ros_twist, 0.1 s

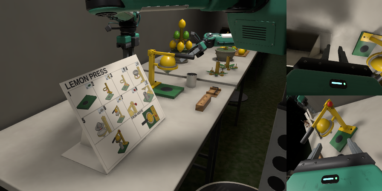R 513 -112 166, 8 93 -37, 82 -27 -50, 88. L 498 327 220, 0 0 -100, 30 -95 0, 28. Base. Camera -310 1004 500, 67 -63 -39, -69 -73 0

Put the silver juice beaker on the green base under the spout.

right_twist: {linear: {x: -0.152, y: -0.141, z: -0.100}, angular: {x: -0.72, y: -1.16, z: -0.09}}
right_gripper: {position: 0.088}
left_twist: {linear: {x: 0.000, y: 0.000, z: 0.000}, angular: {x: 0.00, y: 0.00, z: 0.00}}
left_gripper: {position: 0.028}
cmd_vel: {linear: {x: 0.000, y: 0.000}, angular: {z: 0.00}}
